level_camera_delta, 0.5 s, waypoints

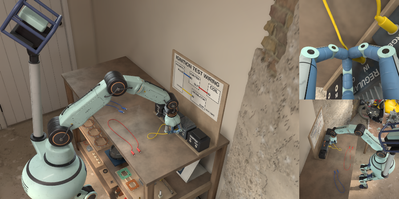R 160 1220 1351, 13 99 9, 82 -16 55, 2, tips 0 -9 132, 9 1 132, -9 1 132. Base. Camera 1258, 1 59 81, 100 -1 0

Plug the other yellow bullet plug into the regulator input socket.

R498500499500500500498t500505498i494500497m506500497 B500500500
